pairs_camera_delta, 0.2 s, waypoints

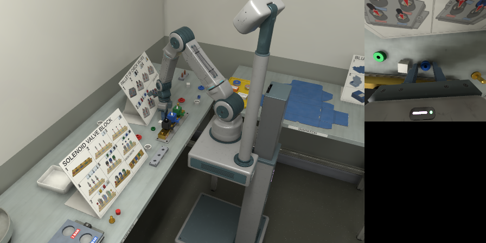R -105 -27 1917, -1 80 60, 23 -58 78, 39. Base. Camera 1148, 1 -80 -60

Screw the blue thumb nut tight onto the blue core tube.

position x=+0 y=+1 z=+0 rotation rx=+0.2 ry=+0.0 rz=+0.0 | base forward=+0 left=+0 turn_left=+0.0
